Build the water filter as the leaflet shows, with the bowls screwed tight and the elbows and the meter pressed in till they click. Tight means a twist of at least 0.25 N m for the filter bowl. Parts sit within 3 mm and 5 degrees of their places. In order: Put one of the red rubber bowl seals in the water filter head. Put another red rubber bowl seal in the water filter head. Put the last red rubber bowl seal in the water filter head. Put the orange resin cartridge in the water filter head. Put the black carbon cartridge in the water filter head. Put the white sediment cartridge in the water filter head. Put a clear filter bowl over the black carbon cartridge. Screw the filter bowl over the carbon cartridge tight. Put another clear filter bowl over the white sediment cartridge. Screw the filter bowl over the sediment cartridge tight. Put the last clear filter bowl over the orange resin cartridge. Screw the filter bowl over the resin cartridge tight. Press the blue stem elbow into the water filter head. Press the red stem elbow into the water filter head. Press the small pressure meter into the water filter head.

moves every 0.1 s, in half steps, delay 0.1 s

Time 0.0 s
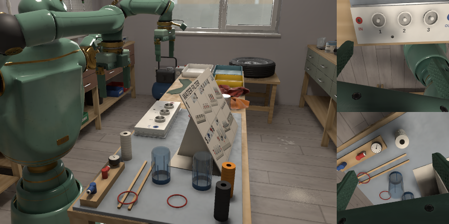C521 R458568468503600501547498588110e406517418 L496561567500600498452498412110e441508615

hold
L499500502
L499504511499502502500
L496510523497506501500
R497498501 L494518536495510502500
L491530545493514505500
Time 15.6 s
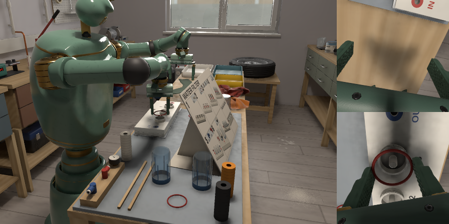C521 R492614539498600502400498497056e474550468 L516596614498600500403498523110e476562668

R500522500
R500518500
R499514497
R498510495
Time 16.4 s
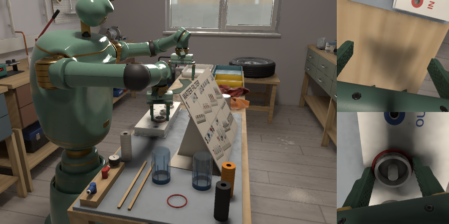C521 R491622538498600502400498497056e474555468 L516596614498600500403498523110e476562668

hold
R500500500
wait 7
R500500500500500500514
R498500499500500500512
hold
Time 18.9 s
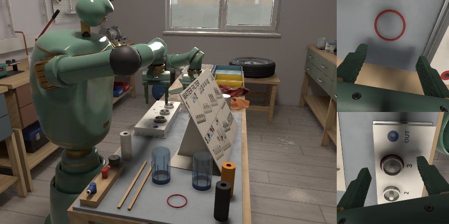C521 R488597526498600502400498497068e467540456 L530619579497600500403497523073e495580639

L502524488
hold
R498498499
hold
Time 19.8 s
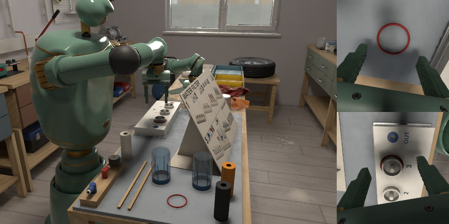C521 R488597526498600501400498497068e467540456 L531623577498600500403498523073e495583637

L499540490
L498536495
L499524497500500500500
L500512500
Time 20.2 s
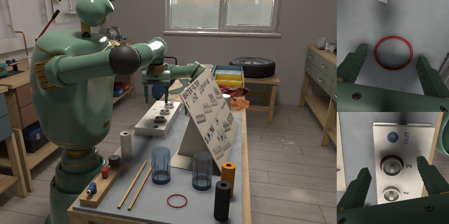C521 R488597526497600502400498497068e468540456 L531633575498600500403498523073e493589634

hold
hold
hold
hold
L497504501500500500478
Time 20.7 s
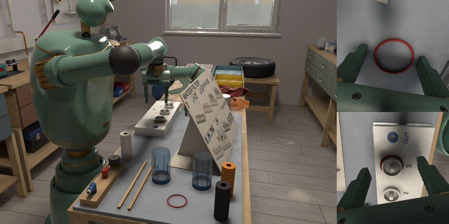C521 R488597526498600502400498497068e468540456 L531633575498600500403498524073e493589634

hold
hold
hold
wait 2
L499482502
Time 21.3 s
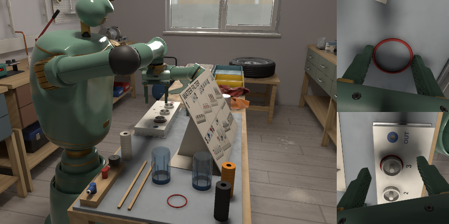C521 R488597526498600502400498497068e468540456 L531633575498600500403498524057e493589634

L494458503
L473432508
L447420514
L421422518e496444544
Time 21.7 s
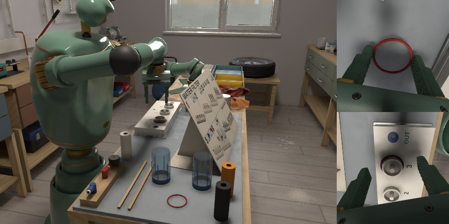C521 R489597526497600502400497497068e467540456 L528625575499600499403499524057e495584637

L405432518e491448545
L402460521e486462542
L404486520e482480536
L430512511
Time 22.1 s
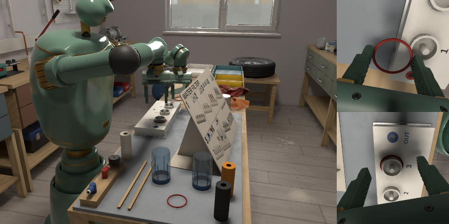C521 R488597526497600502400497497068e467540456 L510611579499600499403500524057e492573647

L460528503
L483520498
L494506499
hold
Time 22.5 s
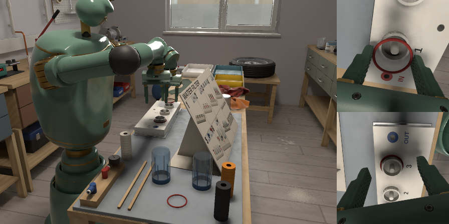C521 R488597526497600502400497497068e467540456 L500615581498600500403498524057e490575650

hold
L497510494
L495520488
L496522491
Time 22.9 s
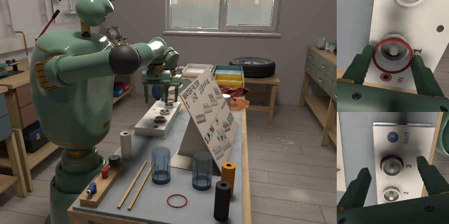C521 R488597526498600501400498497068e467539456 L499616580498600500403498524057e490576650

L498518499
L499514502
L499512502
L497516501
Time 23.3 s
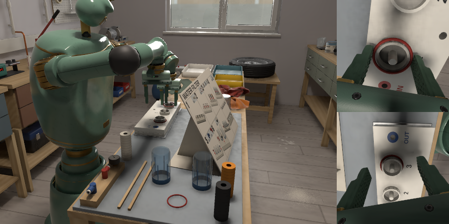C521 R488597526498600502400498497068e467539456 L499620579498600500403498523057e490578649

L498520499
L498516499
hold
hold
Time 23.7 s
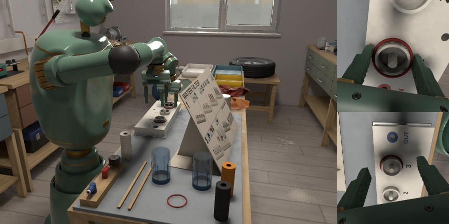C521 R488597526498600502400498496068e467539456 L499622579498600500403498524057e489580649

hold
L497508501500498500514
L497504501500498500511
hold
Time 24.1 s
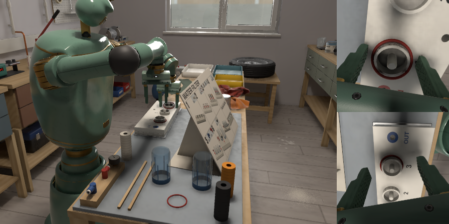C521 R488597526497600502400497497068e467540456 L499623579498600500403498523067e489580649

L498496499500500500500
hold
hold
hold
hold
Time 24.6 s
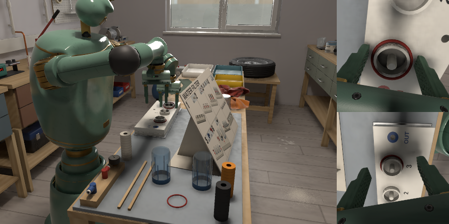C521 R488597526498600502400498497068e467539456 L499623579498600500403498523067e489580649

hold
L500486504
L500474509
L501470519
L501474528
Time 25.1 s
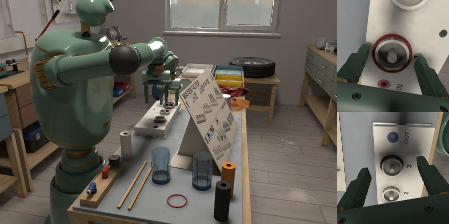C521 R488597526497600502400498497068e467539456 L499619581498600500403498523067e489578650

L500482532
L501490528
L498496515
hold
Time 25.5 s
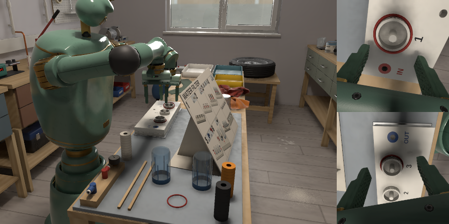C521 R488597527497600502400498497068e467539456 L499616587498600500403498523067e486574656

hold
L500500500500500500460
L499500502500500500460
L499500502500500500460
L500498500500500500468
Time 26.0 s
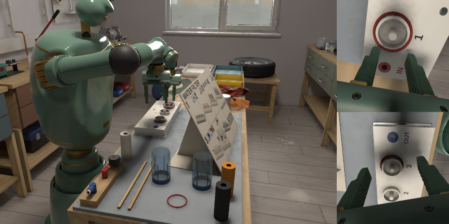C521 R488597526497600502400498497068e467539456 L499616587498600500403498523027e486574656

hold
L498500499
hold
L498502499
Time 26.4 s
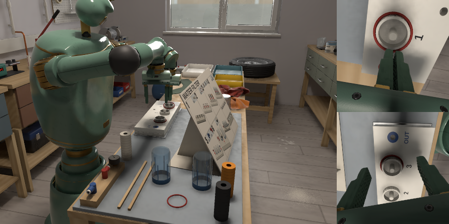C521 R488597526497600502400498497068e467539456 L499616587498600500403498523002e486574656

L498504499
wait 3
L500500500
hold
L499504502
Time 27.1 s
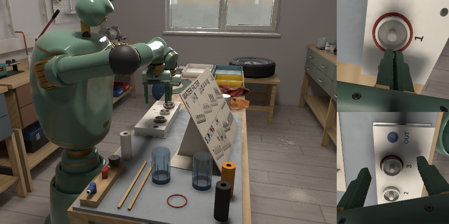C521 R488597526497600502400498497068e467539456 L499617587498600500403498523002e486575656

L497510501
L498512499
L500512500
L500512500e496516500
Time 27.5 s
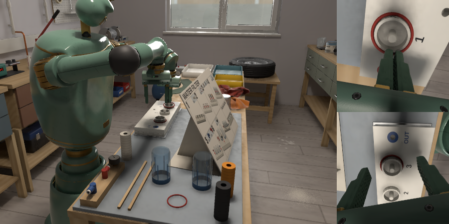C521 R488597527497600501400498497068e467539456 L499619587498600500403498523002e485576656

L500500500
hold
hold
hold
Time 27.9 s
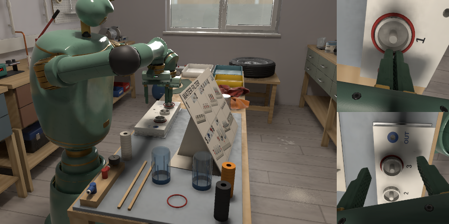C521 R489597526497600502400497497068e467540456 L499619587498600500403498523002e485577656

hold
hold
hold
L499500502
L498500504
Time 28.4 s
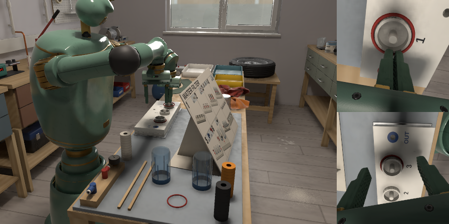C521 R488597526497600502400498497068e467540456 L499619587498600500403498523002e485577656

hold
L499504502
L499506502
hold
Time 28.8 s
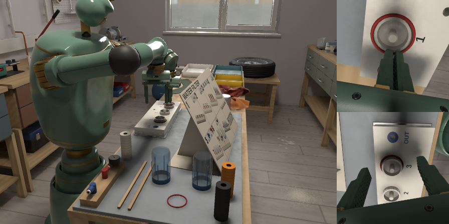C521 R488597526498600502400498497068e467539456 L499619587498600500403498523002e485577656

hold
hold
L499504502
L500504504
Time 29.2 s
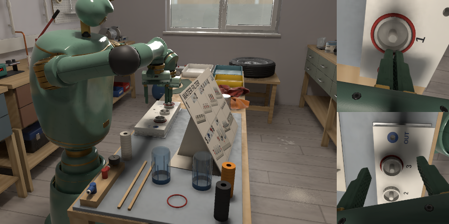C521 R488597526497600502400498497068e467540456 L499619587498600499403498523002e485577656

hold
hold
hold
hold
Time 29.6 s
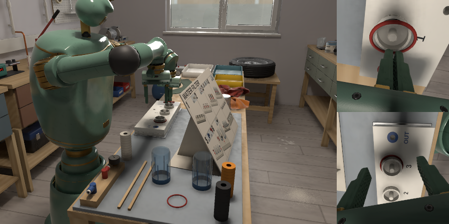C521 R488597526498600502400498497068e467540456 L499619588498600499403498523003e485577657

L499500502
L499494502
L499488502
L500484500
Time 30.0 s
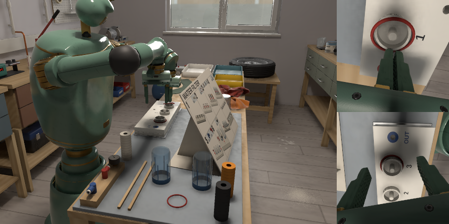C521 R488597527497600501400498497068e467540456 L499618588498600500403498523002e485576657

L500482500
L500482500
L500488500
hold
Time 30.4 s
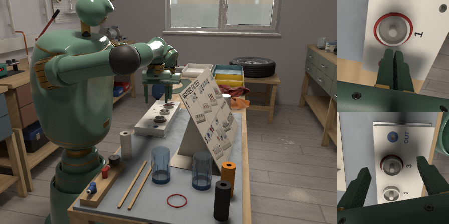C521 R488597526498600501400498497068e467539456 L499614588498600500403498523002e486574657

hold
hold
L497502494491486500540
L496504486479470500540
L495506484470458500540
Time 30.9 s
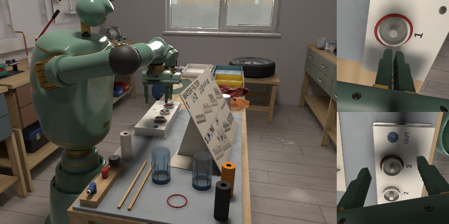C521 R488597526497600502400498497068e467539456 L499615587498600497402499519020e485574657

L496506482466452499527
L496504482466452499500
L498504483471460498500
L499510486480474498500
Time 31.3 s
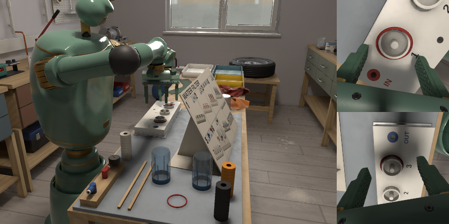C521 R488597526497600502400498497068e467540456 L499616582503597474401499486070e477577665

L500516488491488500500
L500520491496494500500
L501518494
L499512497
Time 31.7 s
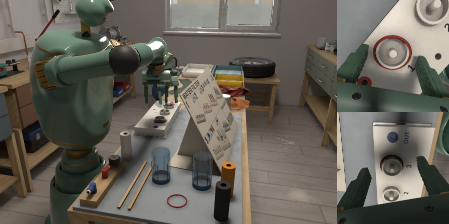C521 R488597526497600502400498497068e467540456 L499620579508594466404498473070e473580666

L499506497500502500481
hold
hold
hold
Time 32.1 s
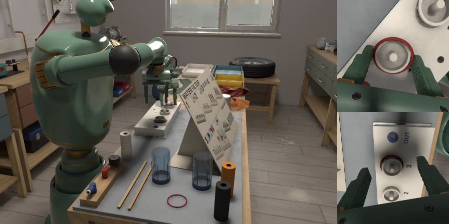C521 R488597526497600501400498497068e467539456 L499621579508594466404498473057e474580666

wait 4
L497500501
hold
L497498501
hold
hold
L497494501
L497488501502500501500
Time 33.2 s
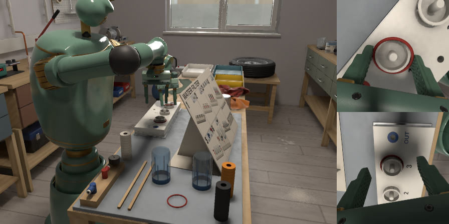C521 R488597526497600502400497497068e467540456 L499621579507594466404498473057e473580666

L496486498513500505500
L497488496526500507500
L500492496532500508500
L501494498535500508500
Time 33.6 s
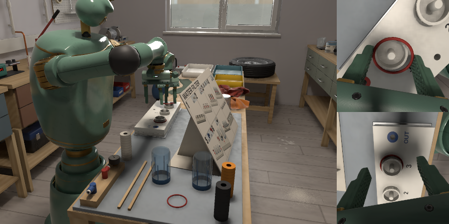C521 R488597527498600501400498497068e467539456 L499619579504597478404497473057e479579662

L500496500530500508500
L500498500524500506500
L500500500514500503500
hold
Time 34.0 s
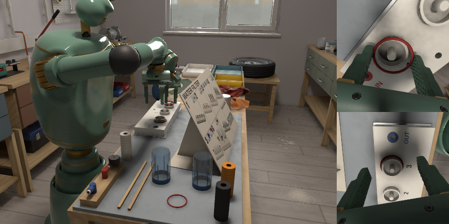C521 R488597526497600501400498497068e467539456 L499618579498600498404498473057e489575652

hold
L499502502
L501506503
L501508503
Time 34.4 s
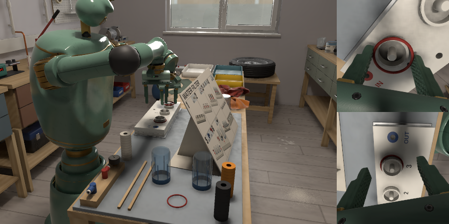C521 R488597526497600502400498497068e467539456 L499619579498600499404498473057e490575651

L499510502
L497516501
L498518499
L498512499
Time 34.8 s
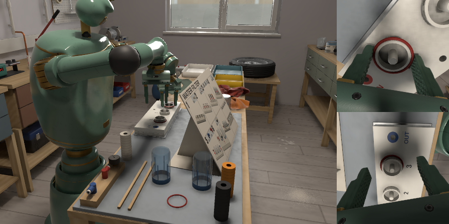C521 R488597526497600502400498497068e467540456 L499622579498600499404498473057e489577651

hold
hold
hold
L497498501500500500514
L497498501500500500511
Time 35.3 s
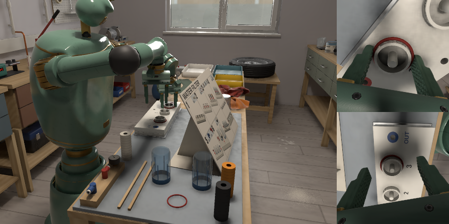C521 R488597526497600502400498497068e467540456 L499623579498600499404498473059e489577651

L500500500
L500500500
hold
hold
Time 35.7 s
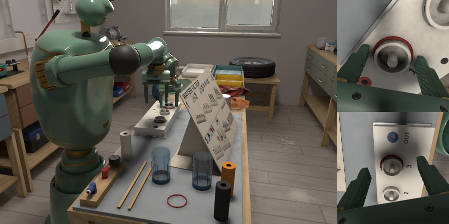C521 R488597526497600502400498497068e467540456 L499623579498600499404498473068e489577651

R488496480500500500505 L497480501
R476492452500502500500 L501460503
R464488425500504500500 L518446508
R454488406500504500500 L538440519
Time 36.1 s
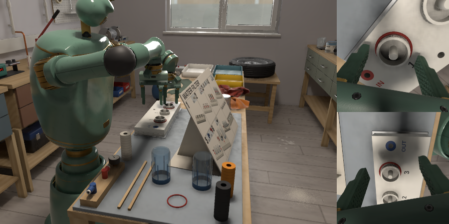C521 R485596520498600502400498497073e465539451 L500617580499600498404498473068e490574651

R449486399500504500500 L561446529
R451486395499506502500 L580454537
R457488392499506502500 L589460542
R466492388499508502500 L591464541e506490494
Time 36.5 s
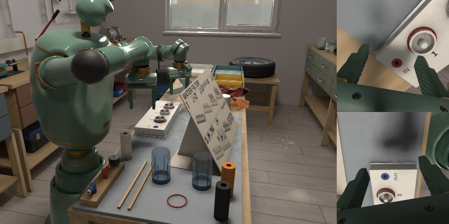C521 R474593494498600502400498502073e443539427 L517605588498600498404497473068e490566654

R478492383499508502500 L587466537e509494487
R490494382497508501500 L577472534
R504496381497508501500 L562478528
R514498380499508502500 L542486519
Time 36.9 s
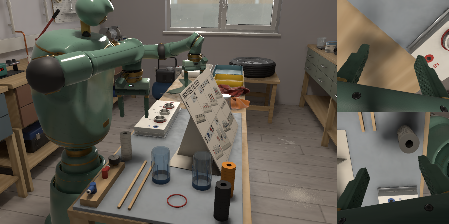C521 R472592469498600503400498508073e421542416 L533599595498600498404497473068e492564651

R519504378499508502500 L524494511
R525510384497508501500 L508498502
R536518385497508501500
R548530392497508501500
